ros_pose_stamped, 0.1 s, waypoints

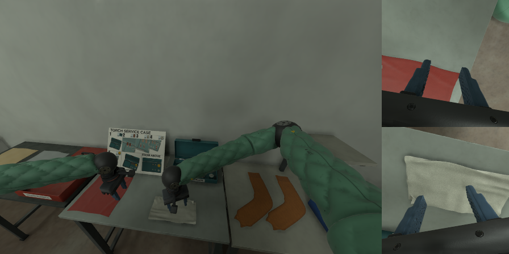R 504 46 89, 2 -5 -100, -26 97 -5, 64. L 552 322 137, 6 -1 -100, -98 18 -6, 47. Camera 153 1 720, 87 -4 -49, -5 -100 0
right_pose: {position: {x: 0.5043, y: 0.0464, z: 0.0886}, orientation: {x: -0.130, y: 0.991, z: -0.024, w: 0.008}}
right_gripper: {position: 0.0645}
left_pose: {position: {x: 0.5517, y: 0.3219, z: 0.1367}, orientation: {x: -0.640, y: 0.768, z: -0.023, w: 0.019}}
left_gripper: {position: 0.0465}

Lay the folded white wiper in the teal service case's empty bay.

right_pose: {position: {x: 0.5138, y: 0.0587, z: 0.0846}, orientation: {x: -0.024, y: 1.000, z: -0.013, w: 0.007}}
right_gripper: {position: 0.0691}
left_pose: {position: {x: 0.5619, y: 0.3425, z: 0.1467}, orientation: {x: -0.640, y: 0.767, z: -0.026, w: 0.022}}
